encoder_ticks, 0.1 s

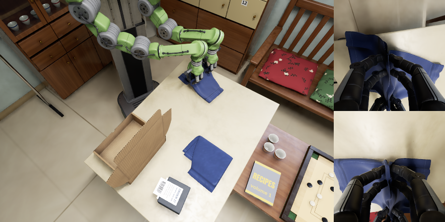R joints -53 24 32 45 135 126 -5, 405 229 57, 0 0 -100, -97 -23 0, 4, tips 18 -11 146, 18 9 147, -18 11 146, -18 -10 146. L joints 28 -34 69 73 54 -140 -141, 375 355 58, 0 0 -100, 97 23 0, 2, tips 19 4 146, 18 -14 146, -18 -10 146, -18 9 146. Torso joints 696. Base. Camera 1013 -285 995, -46 24 -86, 49 87 -2
1448,2319,2417,2560,3589,3482,1990,4,18,-11,146,18,9,147,-18,11,146,-18,-10,146,2368,1660,2838,2882,2659,460,444,2,19,4,146,18,-14,146,-18,-10,146,-18,9,146,696,0,0,2048

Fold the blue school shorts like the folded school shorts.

1447,2320,2409,2558,3597,3470,1998,0,18,18,128,18,-33,115,-18,-29,118,-18,31,117,2368,1666,2824,2882,2649,474,434,0,18,-26,125,18,28,119,-18,30,118,-18,-31,117,723,0,0,2048
